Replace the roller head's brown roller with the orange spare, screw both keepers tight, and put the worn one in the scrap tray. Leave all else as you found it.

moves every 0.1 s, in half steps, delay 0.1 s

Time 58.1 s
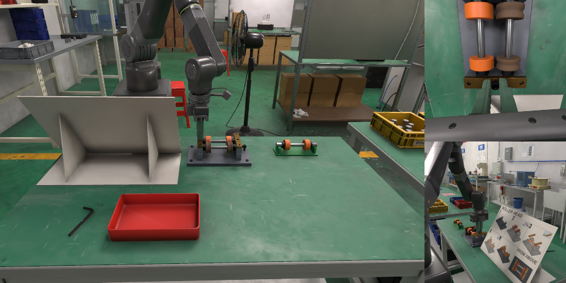C527 R498607461500600500534500406012e478470506

R497498500500382500500
R497498500500382500500
R497498500500382500500
R497498500498382501500
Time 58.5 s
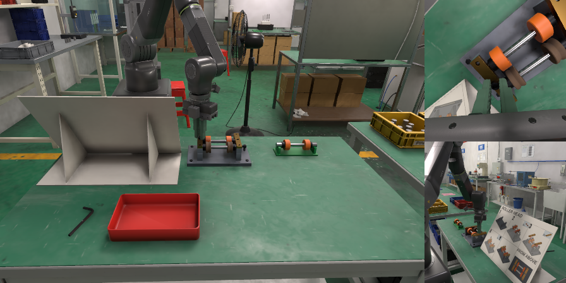C527 R498607461500600500595500468012e478470506

R497498500498382501500
R498498501500382500500
R498498501500382500500
R498498501499382498500
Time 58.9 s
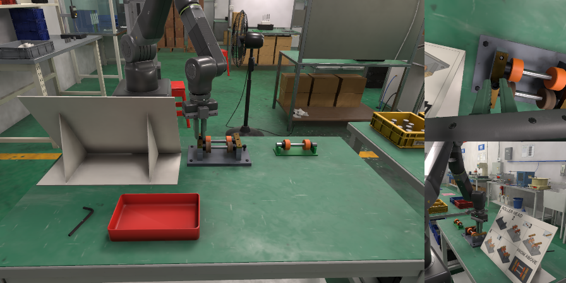C527 R498607461500600500584500554012e478470506

R498498501499382498500
R498498501500384500500
R498498501498384501500
R498498501500382500500
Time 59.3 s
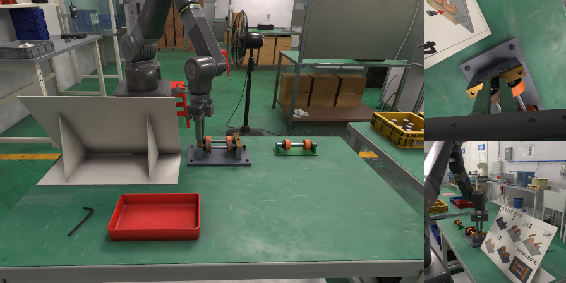C527 R498607461500600500510500599012e478470506

R498498501500382500500
R498498501499382498500
R498498501499382498500
R498498501500382500500
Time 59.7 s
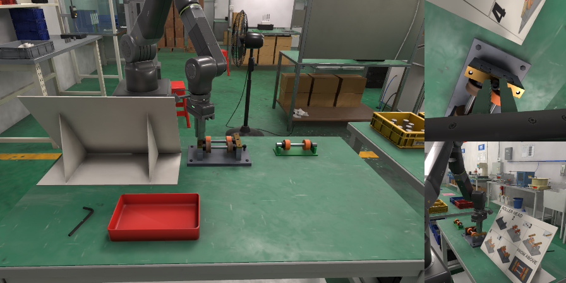C527 R498607461500600500429500570012e477470506

R498498501500382500500
R498498501499382498514
R498498501499382498508
R498498501500400500500
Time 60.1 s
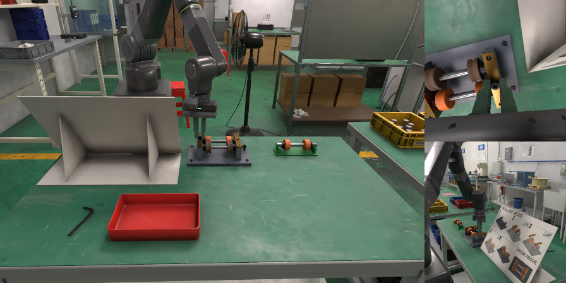C527 R498607461500600500401500488012e478470506

R498498501500482500500
R498498501499570498500
R497498502499610498500
R497498502500618500500
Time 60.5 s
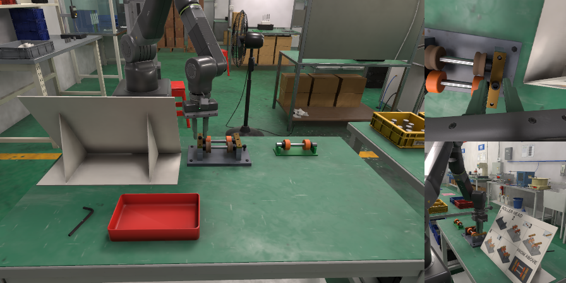C527 R498607461500600500400500494020e477470506

R497500502500618500500
R498500501500618500500
R498498501500618500500
R498498501500618500500
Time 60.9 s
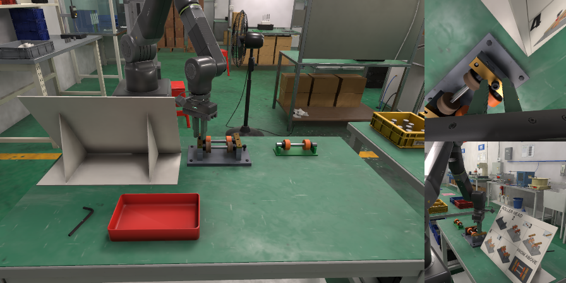C527 R498607461500600500433500574020e478470506

R498498504500618500500
R498498504502618499500
R498498501502618499500
R497498500500618500500
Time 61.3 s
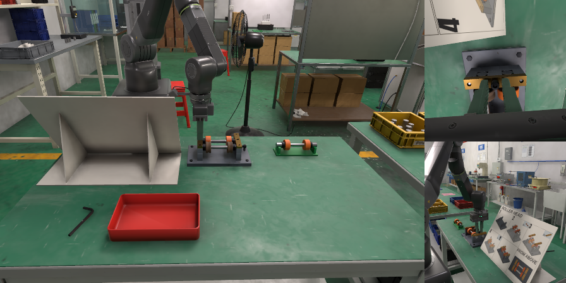C527 R498607461500600500517500599020e478470506

R498498501500618500500
R500498503500618500500
R498498501500618500500
R497498502500616500500
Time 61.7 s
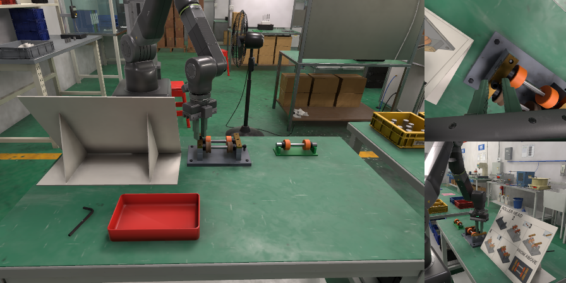C527 R498607461500600500587500548020e478470506

R497498502500616500500
R498498501499618498500
R498498501499618498500
R498498501500618500500
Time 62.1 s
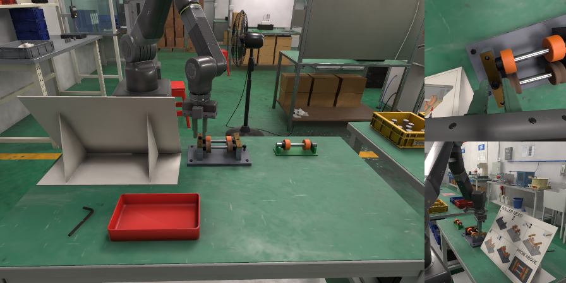C527 R498607461500600500593500462020e478470506

R497498502500618500500
R498500501500618500500
R498498501500618500500
R498498501499618498500
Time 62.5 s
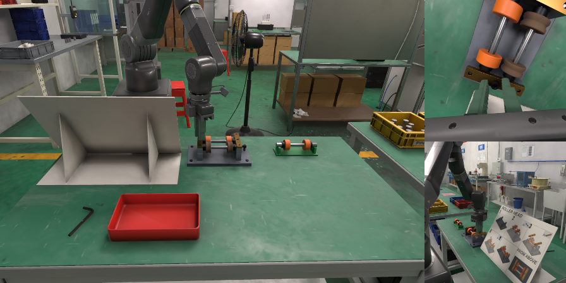C527 R498607461500600500528500404020e478470506

R498498501499618498500
R497498502500610500500
R497498502500568500500
hold
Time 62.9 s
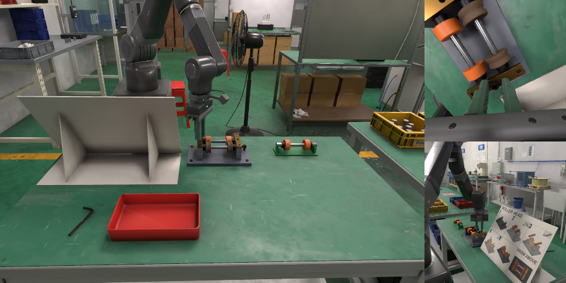C527 R498607461500600500449500414020e478470506

hold
R498498501500500500500
hold
R498500501500492500480
R498498501500450500500
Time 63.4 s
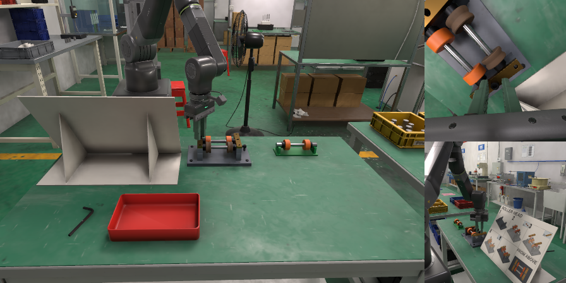C527 R498607461500600500447500415020e478470506

R498498501500406500500
R497498502499386498500
R497498502499382498500
R498498501500382500500
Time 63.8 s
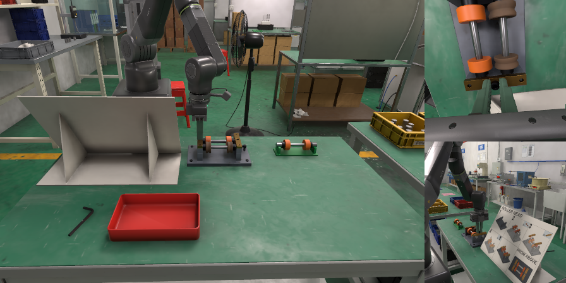C527 R498607461500600500524500403012e478470506

R498498501500382500500
R497498500500382500500
R497498500498382501500
R497498500498382501500
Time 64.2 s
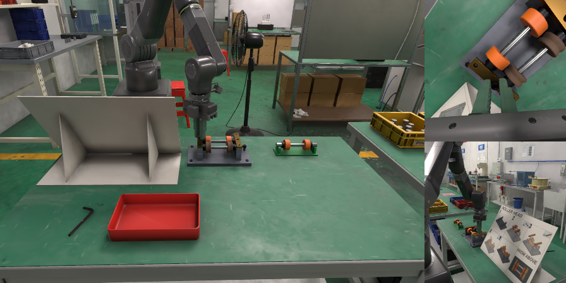C527 R498607461500600500591500458012e478470506

R497498500500382500500
R498498501500382500500
R498498501500382500500
R498498501500382500500
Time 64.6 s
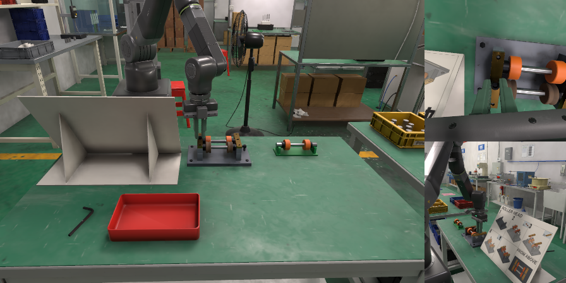C527 R498607461500600500589500545012e478470506

R498498501499382498500
R498498501499382498500
R498498501500384500500
R498498501498382501500
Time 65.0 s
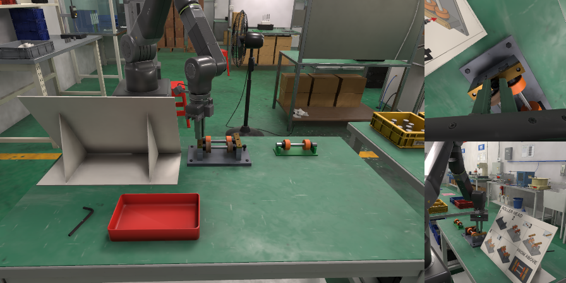C527 R498607461500600500521500598012e477470506

R498498501499382498500
R498498501500382500500
R498498501500382500500
R498498501499382498500
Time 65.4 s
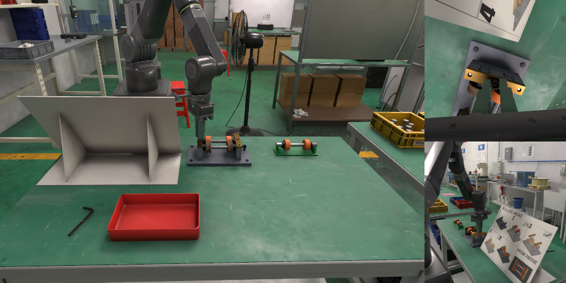C527 R498607461500600500437499577012e478470506

R498498501499382498500
R498498501500382500500
R498498501500384500514
R498498501499384498508
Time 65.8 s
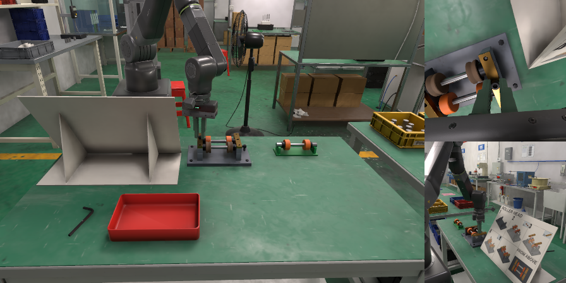C527 R498607461500600501400500499012e478470506

R498498501499398498500
R498498501500480500500
R498498501500570500500
R497498502500612500500
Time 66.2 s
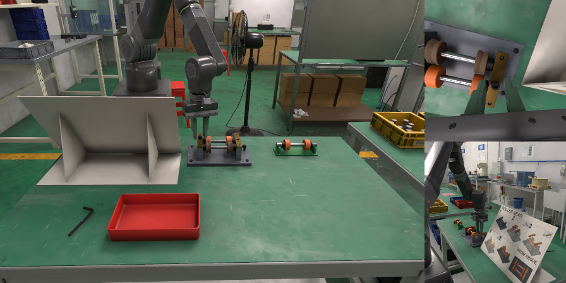C527 R498607461500600500402500483020e477470506

R497498502500618500500
R498498501500618500500
R498498501500618500500
R498498501500618500500
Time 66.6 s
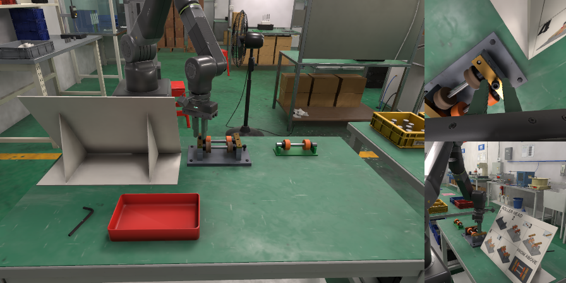C527 R498607461500600500425500566020e477470506

R497498502500618500500
R497498502500618500500
R498498501500618500500
R498500501500618500500
